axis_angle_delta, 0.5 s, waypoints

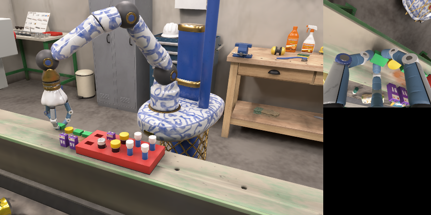R 524 -171 23, -2 1 -100, -23 97 1, 20, tips 0 -16 145, 16 9 146, -17 9 146. Base. Camera 1004 664 492, -74 -54 -40, -59 80 2

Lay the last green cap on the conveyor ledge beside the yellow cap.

position: 0.0 0.0 -0.9; rotation: -0.64 -0.76 -0.12 0.5; gripper: 0.5; thumb: 0.0 0.7 -0.3; index: -1.1 -0.5 -0.5; middle: 1.3 -0.5 -0.6
base: 0.0 0.0 0.0
